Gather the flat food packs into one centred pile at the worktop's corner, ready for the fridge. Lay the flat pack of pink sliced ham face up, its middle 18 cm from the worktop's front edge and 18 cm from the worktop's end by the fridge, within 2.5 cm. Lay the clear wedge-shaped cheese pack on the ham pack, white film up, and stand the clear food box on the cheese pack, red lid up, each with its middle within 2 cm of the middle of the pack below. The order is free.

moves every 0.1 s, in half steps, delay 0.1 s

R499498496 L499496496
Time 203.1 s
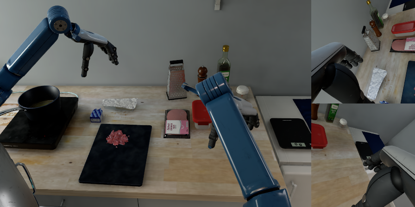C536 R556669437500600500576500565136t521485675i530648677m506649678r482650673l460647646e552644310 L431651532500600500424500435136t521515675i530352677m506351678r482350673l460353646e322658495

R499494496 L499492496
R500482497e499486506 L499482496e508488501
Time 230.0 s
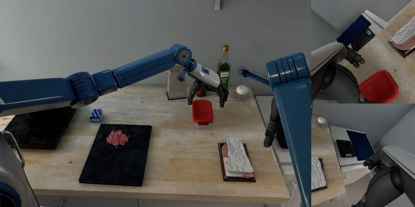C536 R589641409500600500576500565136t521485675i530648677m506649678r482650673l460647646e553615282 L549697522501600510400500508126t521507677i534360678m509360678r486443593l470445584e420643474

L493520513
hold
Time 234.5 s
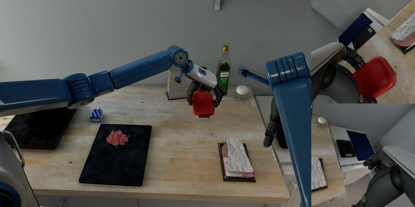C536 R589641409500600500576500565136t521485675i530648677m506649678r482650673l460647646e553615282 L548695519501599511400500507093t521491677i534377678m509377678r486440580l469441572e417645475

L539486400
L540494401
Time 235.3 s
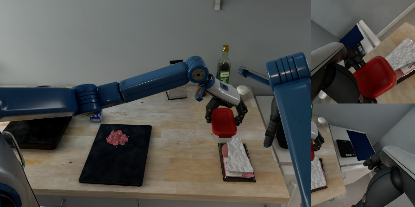C536 R589641409500600500576500565136t521485675i530648677m506649678r482650673l460647646e553615282 L565692476501599511400500507093t521491677i534377678m509377678r485439579l469440572e427652463

L530504404
L529506417499500498500
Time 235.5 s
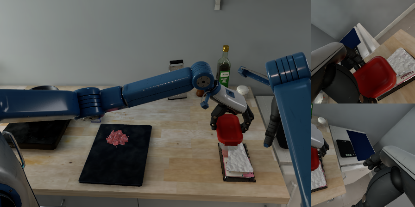C536 R589641409500600500576500565136t521485675i530648677m506649678r482650673l460647646e553615282 L568692465500599511400500507093t521491677i534377678m509377678r485439579l469440572e430652458

L519514443
L509516465
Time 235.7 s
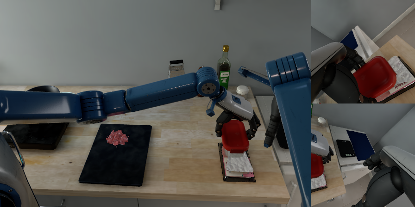C536 R589641409500600500576500565136t521485675i530648677m506649678r482650673l460647646e553615282 L571693459500599511400500507093t521491677i534377678m509377678r485439579l469440572e432653456

L500510487
hold
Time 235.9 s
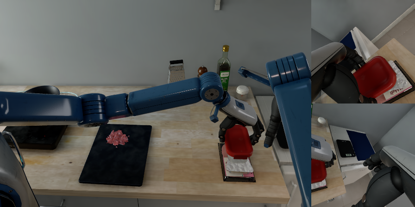C536 R589641409500600500576500565136t521485675i530648677m506649678r482650673l460647646e553615282 L573695454501599511400500506093t521491677i534377678m509377678r485439579l469440572e433654454

hold
hold
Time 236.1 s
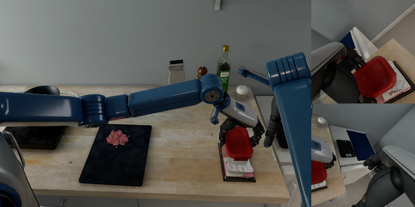C536 R589641409500600500576500565136t521485675i530648677m506649678r482650673l460647646e553615282 L573696454501599511400500507093t521491677i534377678m509377678r485439579l469440572e433654454

hold
L500504500
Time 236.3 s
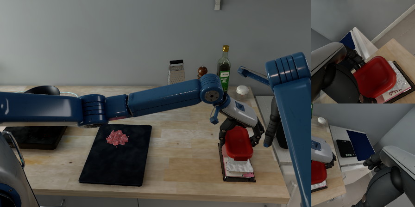C536 R589641409500600500576500565136t521485675i530648677m506649678r482650673l460647646e553615282 L572696454501599511400500507093t521491677i534377678m509377678r485439579l469440572e433654454

L501510502
L501516502
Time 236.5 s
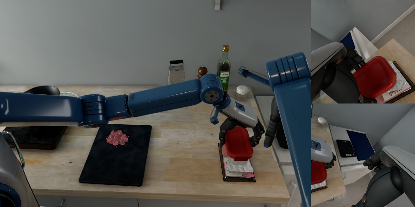C536 R589641409500600500576500565136t521485675i530648677m506649678r482650673l460647646e553615282 L573696454501599510400500507093t521491677i534377678m509377678r485439579l469440572e433654454

L500514503t501488500i499506500m499507500
L498506501t500496500i500502500m500502500
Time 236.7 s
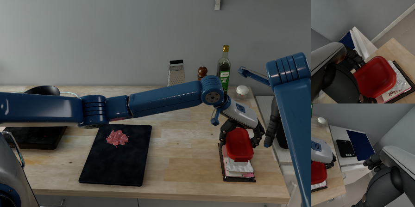C536 R589641409500600500576500565136t521485675i530648677m506649678r482650673l460647646e553615282 L573698454501599510400500507093t521491677i534377678m509377678r485439579l469440572e434655453

Lt500501500i500499500m500499500
L497492500
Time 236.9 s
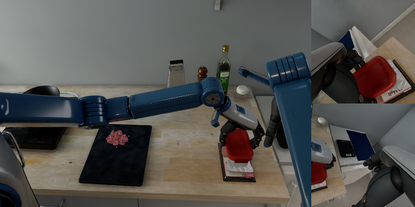C536 R589641409500600500576500565136t521485675i530648677m506649678r482650673l460647646e553615282 L574699454501599510400500507094t521492677i534377678m509377678r485439579l469440572e434655453

L497490500i500499500m500499500
L497476500t500501500i500499500m500499500
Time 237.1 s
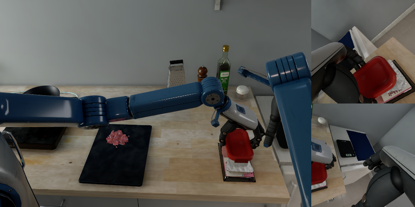C536 R589641409500600500576500565136t521485675i530648677m506649678r482650673l460647646e553615282 L574699454501599510400500507096t521493677i534376678m509375678r485439579l469440572e434655453

L496456501t500503500i500497500m500497500
L492428499t500507500i500493500m500493500r500502503l501502503
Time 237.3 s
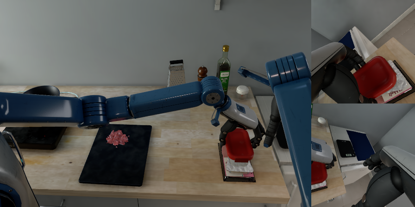C536 R589641409500600500576500565136t521485675i530648677m506649678r482650673l460647646e553615282 L574698454501599510400500507097t521493677i534375678m509375678r485439579l469440572e434654453

L486410498t500509500i500490500m500490500r500501505l501503504
L467402500t500510500i500489500m500489500r501504506l501503508
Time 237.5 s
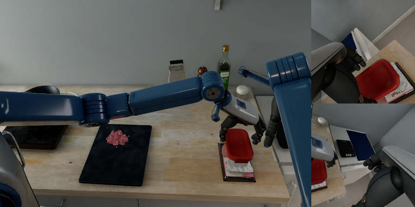C536 R589641409500600500576500565136t521485675i530648677m506649678r482650673l460647646e553615282 L573689454501599511400501507106t521498677i534370678m509370678r485440581l469442574e434651455

L448406505t500508500i500492500m500492500r500502508l500501505
L428426508500498503500m500495500r500500506l500501503e470488540
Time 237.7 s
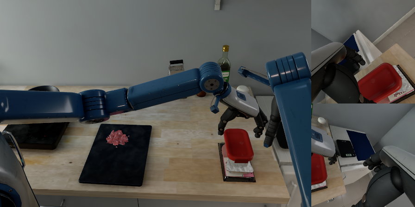C536 R589641409500600500576500565136t521485675i530648677m506649678r482650673l460647646e553615282 L570679454502599511400501507120t521504677i534363678m509363678r486442585l469444578e432650459

L419446507r500499505l501500502
L429466506r500500503l501500502
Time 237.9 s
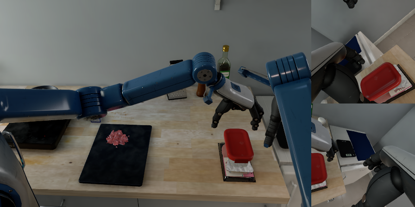C536 R589641409500600500576500565136t521485675i530648677m506649678r482650673l460647646e553615282 L563672455502599511400501506126t521507677i534360678m509360678r486442590l469444580e427650464

L448476505r500500503l501500502
L474486502r500501502l500500503
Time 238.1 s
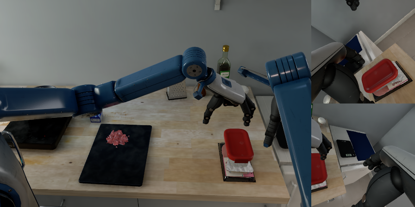C536 R588641409500600500576500565136t521485675i530648677m506649678r482650673l460647646e553615282 L557669455502599511400502506126t521508677i534360678m509360678r486442591l470444581e424651465

L488494501
hold
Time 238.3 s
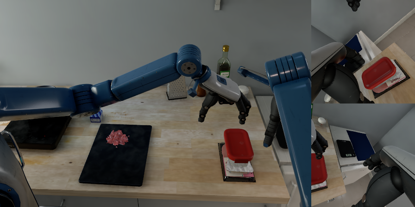C536 R589641409500600500576500565136t521485675i530648677m506649678r482650673l460647646e553615282 L554668456502599511400501506126t521508677i534360678m509360678r486442593l470444583e423651467

hold
hold
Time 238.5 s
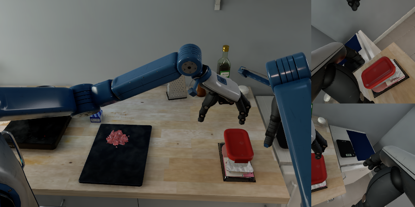C536 R589641409500600500576500565136t521485675i530648677m506649678r482650673l460647646e553615282 L554668455501599511400500506126t521508677i534360678m509360678r486443594l469444584e423651467

hold
hold
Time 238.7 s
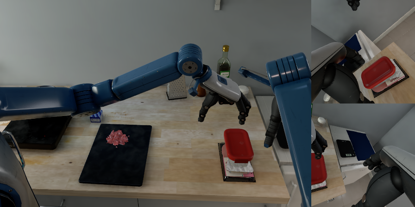C536 R589641409500600500576500565136t521485675i530648677m506649678r482650673l460647646e553615282 L554668456500599511400500506126t521508677i534360678m509360678r486443594l469444584e423651467

L496498501
hold
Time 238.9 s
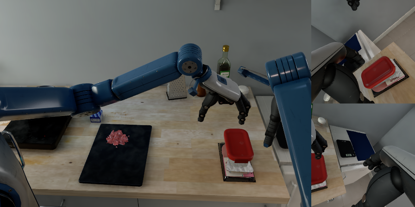C536 R589641409500600500576500565136t521485675i530648677m506649678r482650673l460647646e553615282 L554668456500599511400500506126t521508677i534360678m509360678r486443594l469444584e423651467

hold
hold
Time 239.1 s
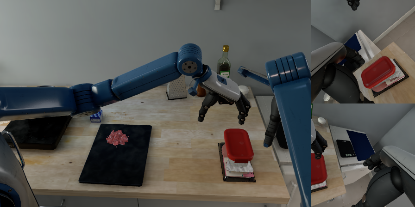C536 R589641409500600500576500565136t521485675i530648677m506649678r482650673l460647646e553615282 L554668456500599511400500506126t521508677i534360678m509360678r486443594l469444584e423651467

hold
hold
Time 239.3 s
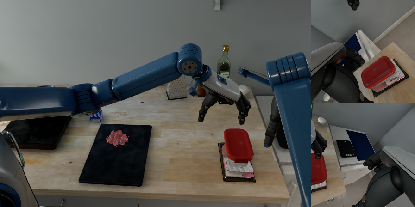C536 R589641409500600500576500565136t521485675i530648677m506649678r482650673l460647646e553615282 L554668456500599511400500506126t521508677i534360678m509360678r486443594l469444584e423651467

hold
hold
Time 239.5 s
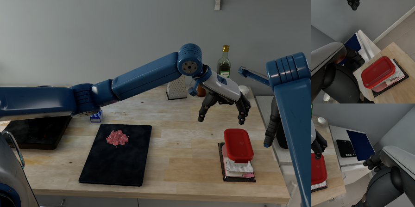C536 R589641409500600500576500565136t521485675i530648677m506649678r482650673l460647646e553615282 L554668456500599511400500506126t521508677i534360678m509360678r486443594l469444584e423651467

done
